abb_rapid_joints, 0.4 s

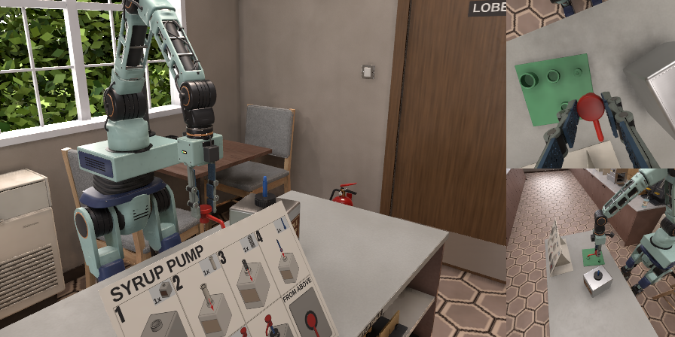R joints 11 27 -2 109 2 44 -9, 481 -99 184, 0 0 -100, 8 100 0, 37. Torso joints 455. Camera 1215 -774 598, -62 73 -30, 77 64 -1
MoveAbsJ [10.9,27.4,-2.0,109.0,1.5,43.7,-8.9], vmax, fine, tool0;
g_MoveTo 37.4;
Set_torso [455.0];

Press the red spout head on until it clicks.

MoveAbsJ [7.4,22.6,0.1,105.1,0.1,52.2,-9.0], vmax, fine, tool0;
g_MoveTo 27.8;
